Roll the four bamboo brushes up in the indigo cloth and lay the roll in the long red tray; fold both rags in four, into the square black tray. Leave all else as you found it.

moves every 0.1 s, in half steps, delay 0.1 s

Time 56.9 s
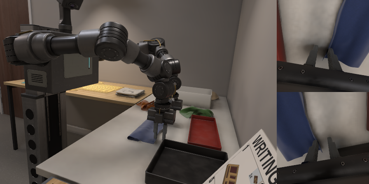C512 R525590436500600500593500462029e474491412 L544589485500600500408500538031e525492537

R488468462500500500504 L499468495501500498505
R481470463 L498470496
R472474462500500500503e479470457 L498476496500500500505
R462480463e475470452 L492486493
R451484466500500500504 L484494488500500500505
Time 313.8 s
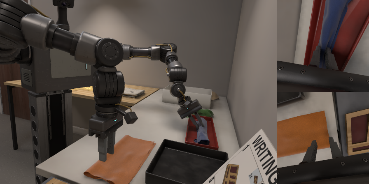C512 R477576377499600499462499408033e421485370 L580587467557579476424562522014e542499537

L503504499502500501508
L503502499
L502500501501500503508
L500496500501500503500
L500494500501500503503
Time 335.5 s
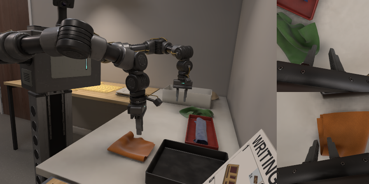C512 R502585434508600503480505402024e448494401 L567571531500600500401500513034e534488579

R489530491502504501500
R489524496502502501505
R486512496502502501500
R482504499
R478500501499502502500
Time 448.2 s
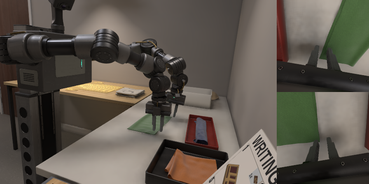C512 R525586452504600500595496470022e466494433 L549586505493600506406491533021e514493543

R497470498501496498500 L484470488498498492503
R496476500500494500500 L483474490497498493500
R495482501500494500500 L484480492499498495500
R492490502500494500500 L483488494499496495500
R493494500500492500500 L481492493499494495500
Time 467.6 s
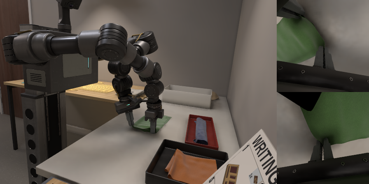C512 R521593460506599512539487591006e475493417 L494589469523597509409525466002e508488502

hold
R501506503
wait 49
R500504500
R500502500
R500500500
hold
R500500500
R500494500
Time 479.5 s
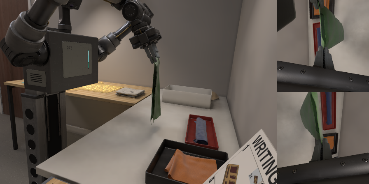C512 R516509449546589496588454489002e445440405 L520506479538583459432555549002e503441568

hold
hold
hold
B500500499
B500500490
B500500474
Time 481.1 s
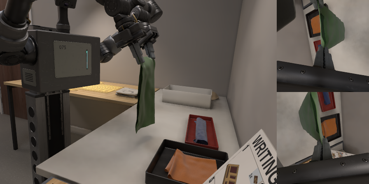C512 R502509425545588486583453470002e423440396 L512506453528583452444555562002e514441543

hold
hold
hold
hold
hold
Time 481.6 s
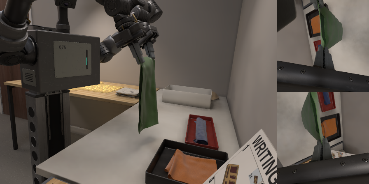C512 R501509425545588486583453470002e423440396 L512506453528583452444554562002e514441543

hold
hold
hold
hold
hold
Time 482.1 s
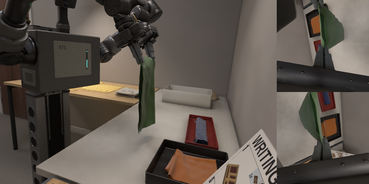C512 R501509425545588486583453470002e423440396 L512506453528583452444554562002e514441543

hold
R501500498 L501500498
R506500487501500498500 L504502489501500498500
R510500476 L510502476502500497500
R514502464500500496500 L514502464500500496500
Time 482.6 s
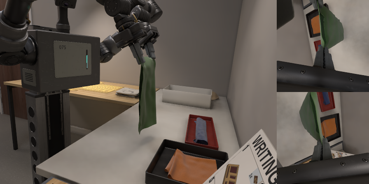C512 R503509422545588486583453470002e423441395 L513506450529583453445555563002e514441540

R519506458501500494500 L519502458501498494500
R522506452501500494500 L521504454501498494500
R524504449501500494500 L522504448501498494500
R524502444501500494500 L524504444502500492500
R523502442501500494500 L525502443502500492500
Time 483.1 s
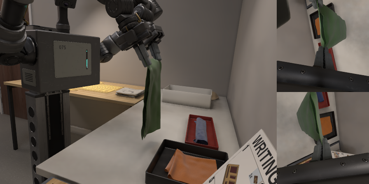C512 R508511410550586487580449469002e421446387 L519507438533583455447556563002e512442527

R523504442502498492500 L525502443501498491500
R523506442502498492500 L527502444501498491500e483504447
R524506444501500494500 L525504447502500492500e480504448
R526502446500500493500 L524504449502498492500e482506449
R524502452501500494500 L523502453500498493500e484510453
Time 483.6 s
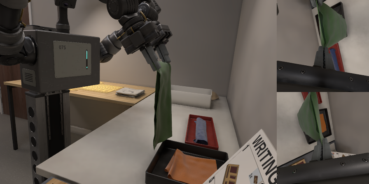C512 R515512395555583489578445469002e420451380 L526508423539581457450558564002e508444513

R521500454501500494500 L521502457500498493500e484510457
R517500461 L518502462
R514500469500500496500 L516502470502500497500
R511502478 L512502479502500497500
R508500486 L508502486
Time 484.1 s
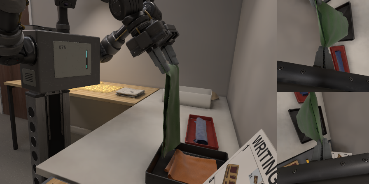C512 R520512385558581490576442469002e419455377 L530509413543580458452560564002e504446504

R505500491 L506500494
R504498498
L502498501
R500500500 L502500501
hold
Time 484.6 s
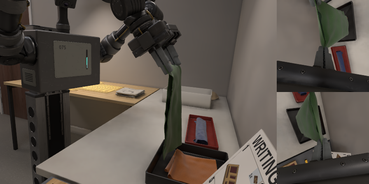C512 R521512384558581490576442469002e420455377 L531509412543580458452560564002e504447503

hold
hold
R500498500
hold
hold
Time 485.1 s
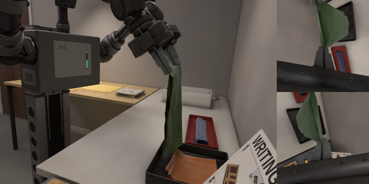C512 R521512384558581490576442469002e420455377 L531509412543580458452560564002e504447503

hold
hold
hold
hold
hold
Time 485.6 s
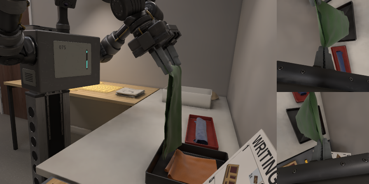C512 R521512384558581490576442469002e420455377 L531509412543580458452560564002e504447503

hold
R504506498499500497500e498498499 L505504499499500497500
R508512495 L508510498
R510516495498500496500 L512516496498500496500
R513520494498500496500 L515518495499500495500
R516520493499500495500 L518520494499500495500
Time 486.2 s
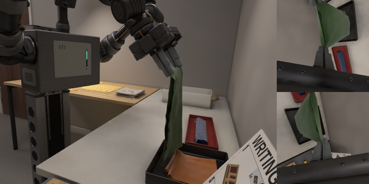C512 R522515383560580490574440470002e421457377 L533512411545578457453562563002e506449502

R519522492499500495500 L516522493499498495500
R517522491497500493500 L516522493499498495500
R517522491497500493500 L516520493499500495500
R517520491 L519518492498500496500
R519518492498500496500 L520518494496500495500
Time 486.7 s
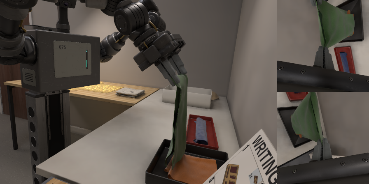C512 R527521381563577488572436471002e423462375 L537517409548576456456564563002e507453500

R520518494499500495500 L520518494497500493500
R522518495499500495500 L520518494
R521520492499500495500 L521520492498500496500
R521520489496500495500 L524520491499500495500
R522520490498500496500 L526520492499500495500
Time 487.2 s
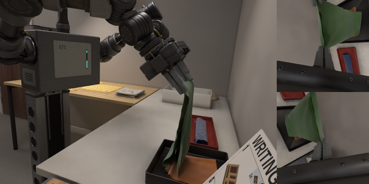C512 R532526379566574487569433472002e427467375 L543522407551573454459567561002e510458498

R523520488498500496500 L523520493499500495500
R522520490499500495500 L521520492498500496500e502514492
R521520489497500493500 L521520492498500496500
R520520491 L520520494499500495500
R520520491499502495500 L520522494499500495500
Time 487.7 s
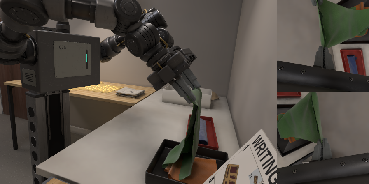C512 R538531377569571486566430474002e430472376 L549528405554570453461570560002e511462496

R521522492499502495500 L520522494499500495500
R521518489499500495500 L521522492498500496500
R521520489498500496500 L521520492499500495500
R520520491496500495500 L522520490499500495500
R519520492496500495500e512512507 L521520492499498495500
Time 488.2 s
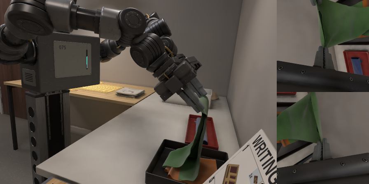C512 R544537374572568485563427474002e434478377 L555534402557567452465572559002e512468494

R520520491499500495500 L520520494496498495500
R520520491499500495500 L519520495496500495500
R520522491499500495500 L519520495499500495500
R520524491498500496500 L522520495499500495500
R521526489496500495500 L521524492499500495500
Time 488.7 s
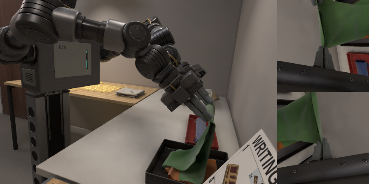C512 R550542372575564484560424476002e437484378 L560539400560564451467575558002e514473492

R522528490497502493500 L523526493499500495500
R521530492497502493500 L523530493499500495500
R520530491499500495500 L520530494497500493500e511538497
R518526490499500495500 L518528494
R514522492498500496500 L516522496498498496500
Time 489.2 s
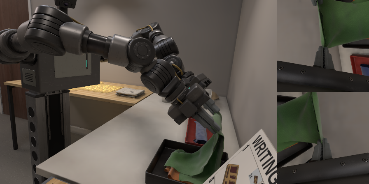C512 R555550370578561483557421477002e441492380 L565546398562560450471577556002e515482491

R510516495 L511516497
R505508496499500497500 L505508499499500497500
hold
hold
hold
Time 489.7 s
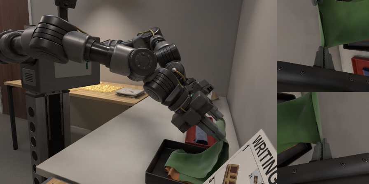C512 R557553369579559483555420478002e442494381 L567550397563558449472578556002e516484490

hold
R492490502499502502500 L493490503
R485480505501502503500 L487480506501500503500
R479470508501500505500 L480470509502500504500
R475466511503500507500 L477466512503500507500
R473464510503500507500 L477462512503498507500
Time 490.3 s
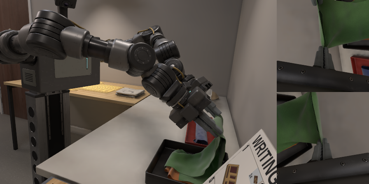C512 R554549370577561482557421477002e439489379 L564545398562560450471577556002e516480492

R473462510503500507500 L474464512503498507500
R472462511503500507500 L472464511503500507500
R470462510503500507500e483454497 L472464511503500507500
R469460512502500508500e482454499 L471462513503500507500
R469460512502500508500 L471462513503500507500
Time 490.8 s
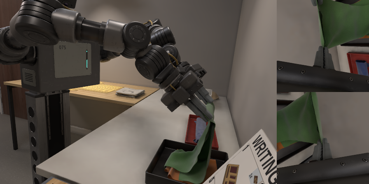C512 R547539373574565484561425475002e434479377 L557536401558565451466574558002e515471495

R468458514502500508500 L469458512503500507500
R467458513502500508500 L468460514505500508500
R466458514505500508500 L467458515505500508500
R466458514505500508500 L466456517505498508500e484460511
R466460514504500509500 L465458516504498509500e484460511
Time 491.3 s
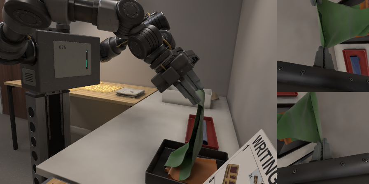C512 R539528377569571486566430473002e429469376 L549525405554570453462570560002e512462498

R464462513504500509500 L465462516504500509500
R464464513504500509500 L466462517505500508500
R464462513504500509500 L466462514505500508500
R464460513503500511500 L466462514504500509500
R461460514503500511500 L463462515504500509500
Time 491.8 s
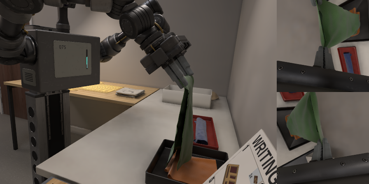C512 R529518380564576489571436471002e424461377 L540515409548575456456565562002e509454501

R463468515504500509500 L463470515504500509500
R463478515504500509500e480472506 L463480515505500508500
R460490516504500509500 L462490517505498508500
R458496515504500509500 L459496517504500509500
R457500516502500508500 L455500520504500509500
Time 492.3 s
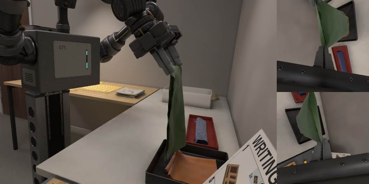C512 R519512385557581491576443469002e419454377 L530509413543580458451560564002e506449503

R456502518502500508500 L454502522505500508500e493484508
R456504518505500508500 L457502521505500508500e491482506
R455502517505500508500 L456502518505500508500e489480507
R458502515503500507500 L463504515503500507500e484478507
R466502514501500505500 L468504514503500507500e487482506
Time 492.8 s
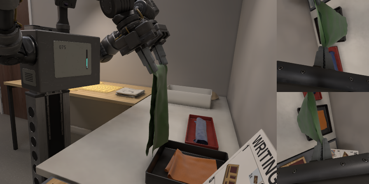C512 R508513389552585494580449467002e413452374 L518509418537584460448554566002e504445505

R475502511501500505500 L477502512
R484504507501500505500 L486504508502500504500
R493510503 L495512504
R500518500501500503500 L499518502502500504500
R501528498501500503500 L500528500
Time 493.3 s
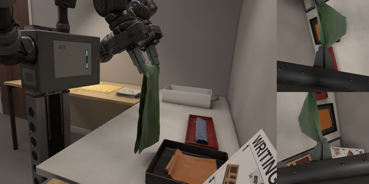C512 R503514391549587494581452467002e412452374 L514511420534586462446551567002e504445506

R500536500501500503500 L502534501
R500536500 L501534503
R500532500 L501532503
R504526498 L505526499
R510520495 L511522497
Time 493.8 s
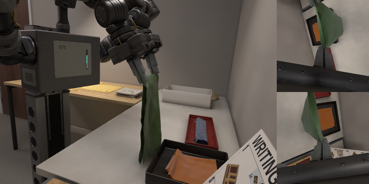C512 R503523391548588495582454467002e414457372 L514519420533586462446550567002e507449504

R520518491499500497500 L522520495499498497500
R528520489497500493500 L531518491499498495500
R534518486495500492500 L539516486497500493500
R538516483497500493500 L542514485496500491500
R542514481498500492500e519512507 L543514484496500491500
